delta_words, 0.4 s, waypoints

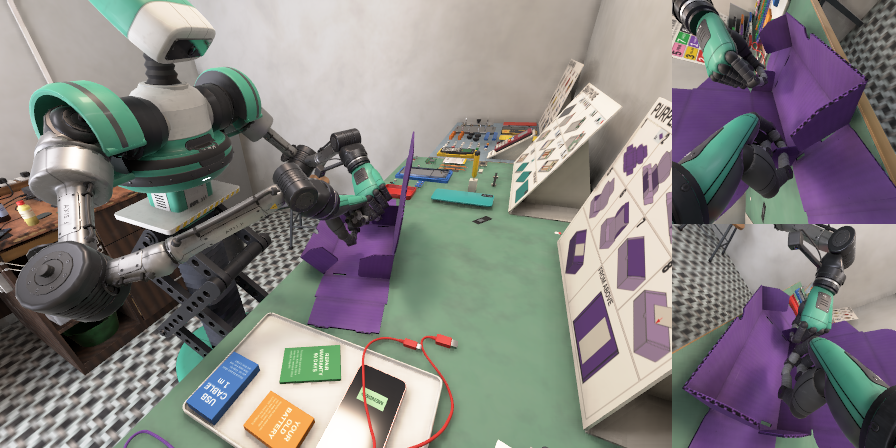R 17 344 534, 38 92 -1, 32 -12 94, 0, tips 16 44 104, 20 54 106, 6 45 63, -10 43 56, -22 42 51. L 88 365 666, 52 85 -5, 9 0 100, 0, tips 17 -38 105, 19 -52 108, 7 -45 62, -10 -42 56, -22 -42 51. Base. Camera 395, -4 49 87, 100 8 0

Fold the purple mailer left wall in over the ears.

R right 7 down 24 away 6 tipaway 2t505517490i503484489m500500501r500500500l500500500 L down 2 near 2 tipaway 0t504483490i504518484m500500500r500499500l501500500 B500500500
